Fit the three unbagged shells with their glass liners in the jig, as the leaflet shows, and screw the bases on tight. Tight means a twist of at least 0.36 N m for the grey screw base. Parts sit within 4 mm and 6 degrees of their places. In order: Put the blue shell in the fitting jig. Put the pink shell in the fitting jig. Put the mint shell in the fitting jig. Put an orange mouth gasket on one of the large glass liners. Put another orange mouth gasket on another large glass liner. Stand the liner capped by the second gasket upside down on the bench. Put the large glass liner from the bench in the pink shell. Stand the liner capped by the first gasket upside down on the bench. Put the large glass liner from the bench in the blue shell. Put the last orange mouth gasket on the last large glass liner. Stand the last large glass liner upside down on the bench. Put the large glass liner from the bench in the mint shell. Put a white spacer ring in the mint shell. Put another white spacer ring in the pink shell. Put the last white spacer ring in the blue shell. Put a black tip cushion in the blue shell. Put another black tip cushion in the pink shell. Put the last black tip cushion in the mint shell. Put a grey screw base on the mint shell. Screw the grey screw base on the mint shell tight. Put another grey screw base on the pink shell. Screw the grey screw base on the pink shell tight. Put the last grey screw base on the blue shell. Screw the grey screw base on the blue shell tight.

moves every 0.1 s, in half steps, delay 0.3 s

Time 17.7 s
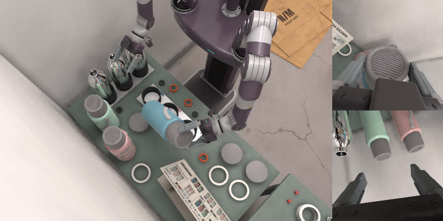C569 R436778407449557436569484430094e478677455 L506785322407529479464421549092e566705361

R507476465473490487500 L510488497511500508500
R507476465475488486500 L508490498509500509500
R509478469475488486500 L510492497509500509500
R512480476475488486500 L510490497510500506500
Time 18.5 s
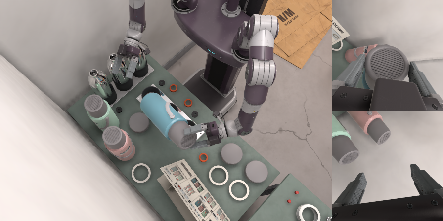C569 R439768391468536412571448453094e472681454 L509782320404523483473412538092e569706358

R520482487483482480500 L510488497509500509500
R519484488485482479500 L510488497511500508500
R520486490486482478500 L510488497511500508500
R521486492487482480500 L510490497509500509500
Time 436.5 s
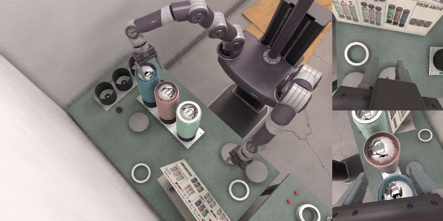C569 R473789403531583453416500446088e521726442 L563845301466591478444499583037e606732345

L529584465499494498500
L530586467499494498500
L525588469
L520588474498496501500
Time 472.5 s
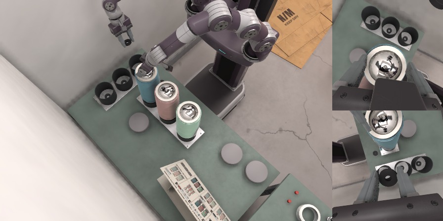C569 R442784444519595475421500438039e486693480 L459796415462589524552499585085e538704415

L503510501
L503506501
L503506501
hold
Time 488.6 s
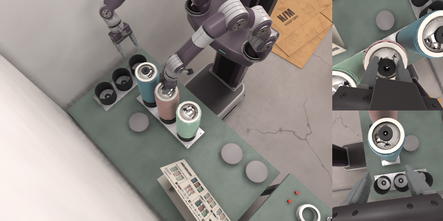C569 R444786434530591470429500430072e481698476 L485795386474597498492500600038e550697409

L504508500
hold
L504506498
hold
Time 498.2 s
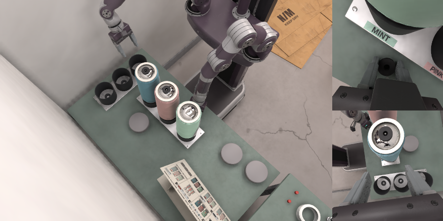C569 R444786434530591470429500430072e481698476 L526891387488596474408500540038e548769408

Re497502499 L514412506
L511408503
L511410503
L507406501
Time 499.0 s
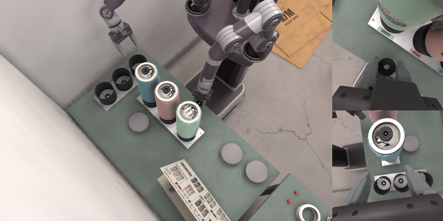C569 R444786434530590470429500430072e481698476 L530855390488596475408499540038e554735412

L506400499501504497500
L506400495499506498500
L503400492499508498500
L500404491500510500500
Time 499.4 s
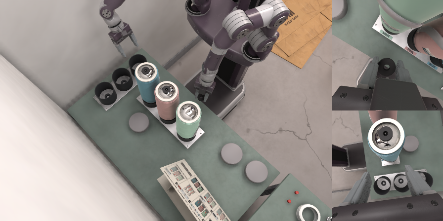C569 R444786434530590470429500430072e481698476 L532834390488596475409499541038e557715413

L500412491502510499500
L500420491499510498500
L502430490499512498500
L497434486499514498500
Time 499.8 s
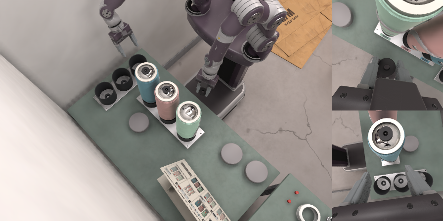C569 R444786434530591470429500430072e481698476 L532812388486596476412499547038e562695414

L491434478500516500500
L479438464500520500500
L463444440500524500500
L450458429500524500500
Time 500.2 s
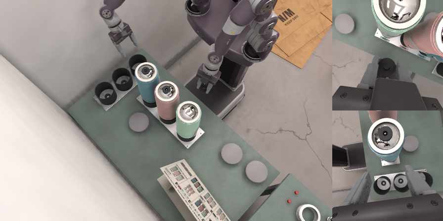C569 R444786434530590470429500430072e481698476 L531797385485596477416500555038e570683416

L448480428500522500500
L449500432498520501500
L455516433498518501500
L462522443498514501500
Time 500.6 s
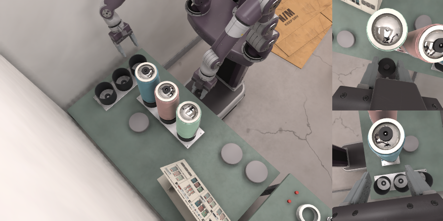C569 R444786434530591469429500430072e481698476 L522787373481596481427499568038e574682414

L475522459498508501500
L486514478496504502500
L496504493
hold
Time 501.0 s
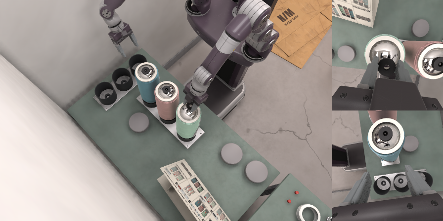C569 R444786434530591469429500430072e481698476 L512791360479596483435499576038e565688404

hold
hold
L502506499
L503512496
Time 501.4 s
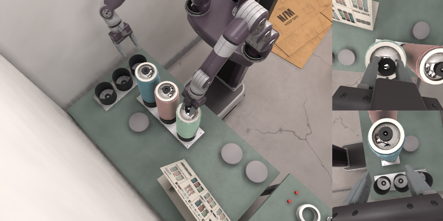C569 R445786434530591469429500430072e481698476 L511792358478596482436500577038e563690402

L503514496
L502516499
L503516501
L503514501
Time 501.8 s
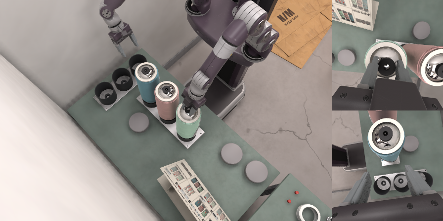C569 R444786434530591470429500430072e481698476 L511794357479596482436500577038e562690401

L503512501
L502510499
L503506501
L504506503
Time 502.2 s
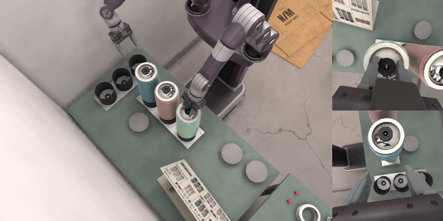C569 R444786434530591470429500430072e481698476 L511797357479596482436500577038e560692400

hold
hold
hold
hold
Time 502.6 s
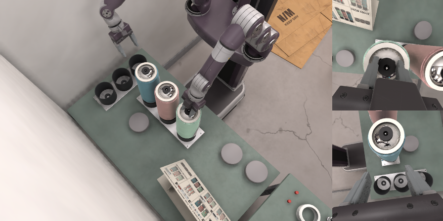C569 R445786434530591469429500430072e481698476 L511798357478596482436500577038e560692399

hold
L503502501
L503500501502500499515
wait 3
L503496501498500501505
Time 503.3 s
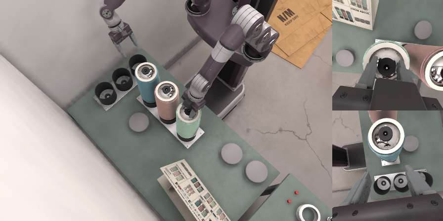C569 R444786434530591470429500430072e481698476 L511798357479596483436500577053e560692399

hold
L502496499500500500504
L502488499
L502478499500500500504
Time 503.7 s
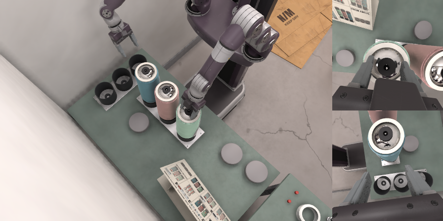C569 R444786434530591470429500430072e481698476 L511798357479596482436500577058e560692399

L501472502
L502470504
L501480502
hold
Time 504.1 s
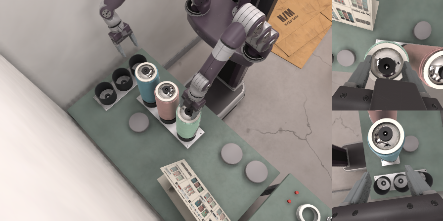C569 R444786434530591470429500430072e481698476 L511795357479596482436500577066e561691400

hold
hold
R504498498 L502496504501504502500
R509498495 L501492506499510503504
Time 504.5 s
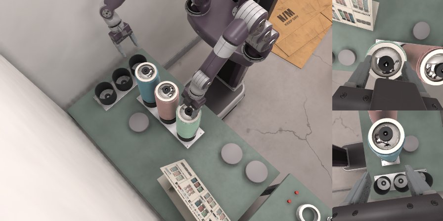C569 R444786434530591470429500430072e481698476 L511792357479596482436500577066e562690401

R517496489 L500490509499520503500
R521496485 L498488514499526503500
R525498483 L497484515497530504500
R527500482 L497484515497532504500
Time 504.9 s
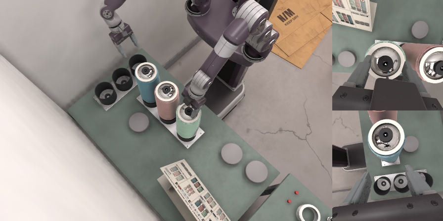C569 R445786433530591470429500430072e481698476 L511791358477596483440500580070e563690402

R527498482 L497486517497532504500
R527498482 L496488518499532503500
R525498483 L496488518500532504500
R524498481 L496490518500530504505
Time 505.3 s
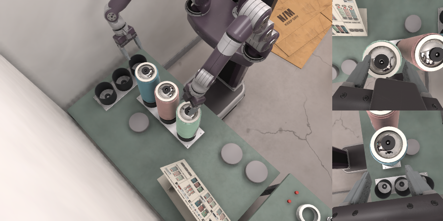C569 R450786429530591470429500430072e484696474 L510789361471595488460500592070e565688403

R526496480 L496492518499530503500
R526496480 L496496518501530502500
R526498480 L497498517501530502497
R526500480 L499498516502530504500
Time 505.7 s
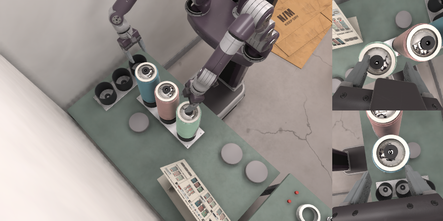C569 R455786425529591470429500430072e487695473 L508787365467594494482500598075e567687404

R527498482 L497498517500530504500
R527496482 L497498517499530503500
R527498482 L497498517501532502500
R526498480 L496498518502532504500
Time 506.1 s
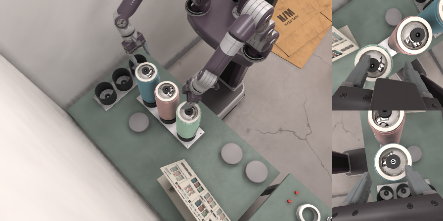C569 R461786421530591470429500430072e490694471 L507786368465594502505499600072e567687403

R524498481 L496498518502530504500
R524498481 L497496520502530504500
R525498483 L498498519502532504500
R525498483 L500498518502532504500
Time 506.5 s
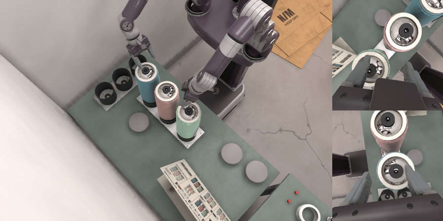C569 R466786416530591470429500430072e492693469 L506786372465593511528500596072e566688402

R524498481 L499498516502532504500
R524496481 L497500517502532504500
R523496484 L497500517502532504500
R521498485 L497498517502528504500
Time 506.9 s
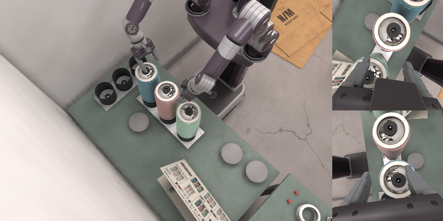C569 R471786412529591470429500430072e495693467 L506786376466592520550499586072e565689401

R517498489499502498500 L500498513502520504500
R512498494 L500498509501514502500
hold
R503498501 L501498502500502500500
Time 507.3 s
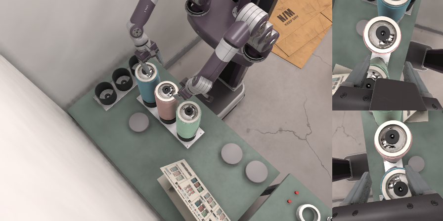C569 R475786408530591470428500430072e497692466 L505786379469591528568500573072e563691399

hold
hold
B500502500
B499508500
B498517500
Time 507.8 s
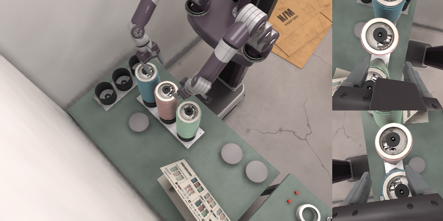C569 R476786407530590469428500431072e498692465 L505786379470591530572500570072e562691399

B497527500
B496536500
B495544501
B494551501
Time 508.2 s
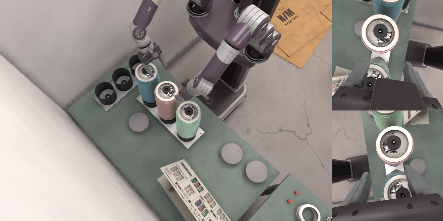C569 R479786405530590469428500431072e500692463 L508786377471591530571500570072e565691397

B494557500
B493561500
B493565501
B492569501
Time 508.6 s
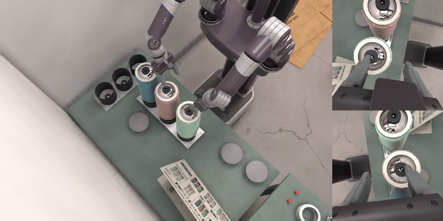C569 R496786391530590469428500430072e515692451 L524786363470591530571500570072e579691385

B492570500
B492570500
B492567501
B492565501
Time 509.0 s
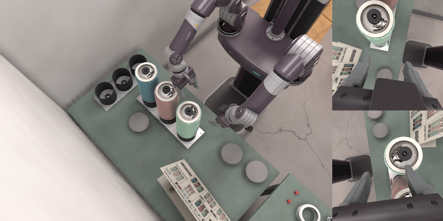C569 R518786373530590469428500430072e536692433 L546786345470591530571500570072e600691367

B493561501
B494555500
B495550500
B495543500
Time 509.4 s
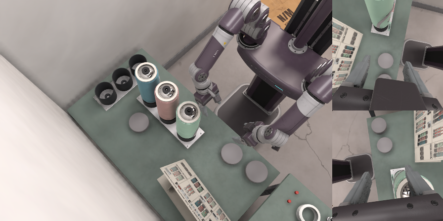C569 R541786354530590469428500430072e559692414 L569786326470590530571500570072e623691348

B496535501
B497525501
B498516500
B499507500
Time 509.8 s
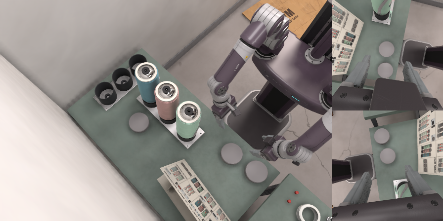C569 R556786340530590470428500430072e576692400 L585786312470590530571500570072e640691334

hold
hold
hold
hold
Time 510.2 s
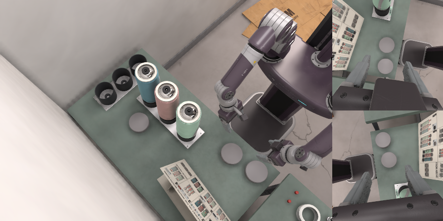C569 R561786337530590469429500430072e582692395 L589786309470590530571500570072e646691329

R504508500 L503508501
R503520501 L501520502
R501540502 L499540503
R503556501 L499556503
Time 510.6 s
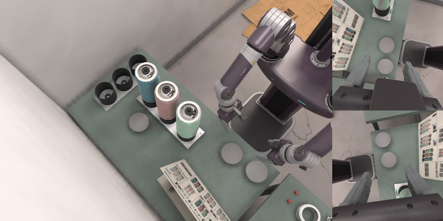C569 R561786337530590469429500430072e582692395 L589786309470591530571500570072e646691329

R503566501 L501564502
R505568502 L502566504
R506568504 L502568504
R506568504 L502568504
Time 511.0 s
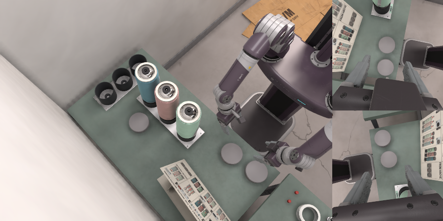C569 R561796337530590470429500430072e579695392 L589796309470591530571500570072e643694326

R505570502 L502568504
R504570500 L502566504
R504570503 L503568505
R504566503 L503568505
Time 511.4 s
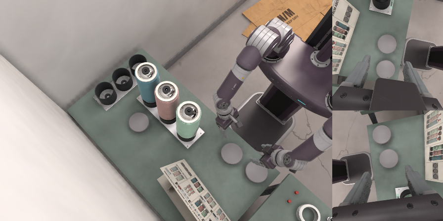C569 R562811337530590470429500430072e574703386 L589811310470591530571500570072e637702321

R504566503 L503570505
R504568503 L502570504
R503570505 L499570503
R502570504 L497570504
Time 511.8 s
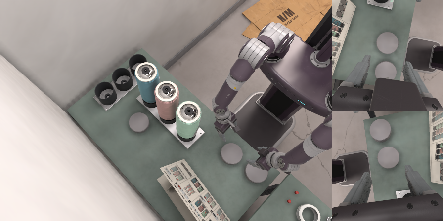C569 R563827337531590470429501430072e569713381 L589827311470591530571500570072e631711315

R501568502 L500568504498500501500
R503568501 L502566504
R504568500 L502568504
R504566500 L499568503
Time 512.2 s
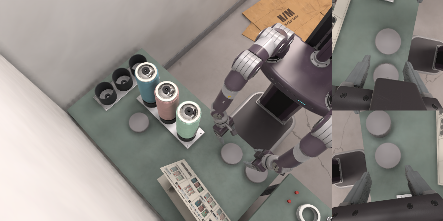C569 R563842338531590470429501430072e565725376 L588842311471591530571500570072e625724311

R503568501 L499568503
R503568501501500502500 L498568501
R504568500 L499568503
R504568500 L497566504
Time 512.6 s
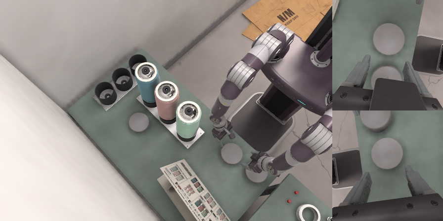C569 R563858337531590470429501430072e562738373 L589858312471591530571500570072e622737308

R503566501 L497564504
R503560501 L499560503
R502544499 L499544503
R502526499 L501528502
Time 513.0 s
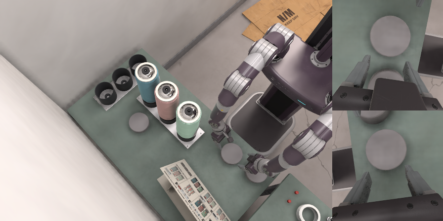C569 R564873337530591471429501430072e561753371 L588873312471591530571500570072e620752307

R503510501 L501512502
R501502502
hold
L500496500500502500500
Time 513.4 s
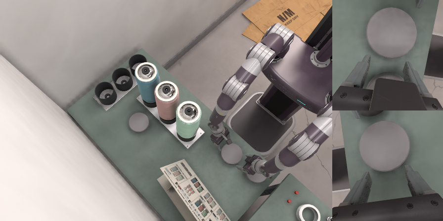C569 R564882337530591470429501430072e561763371 L588882313470591530571500570072e619762307

hold
hold
R502504504 L502506504
R500510504498502501500 L501512506500498500500
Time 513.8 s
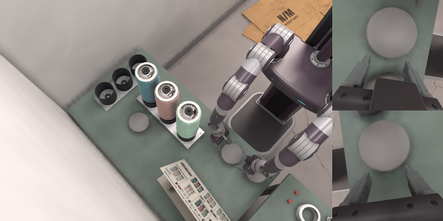C569 R564882337530591470429500430072e561763371 L588882313471591530572500570072e619763307

R500514504 L499516507
R501516502 L497516504
R502518499 L499516503
R504518500 L499518503
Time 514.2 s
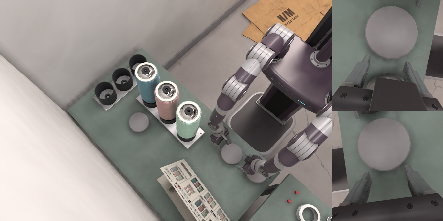C569 R564884338529591470428500430072e561765371 L588884313471591530571500570072e619764308

R502518499 L499518503
R503518501 L501518502
R502512499 L501514502
R502508499 L501510502
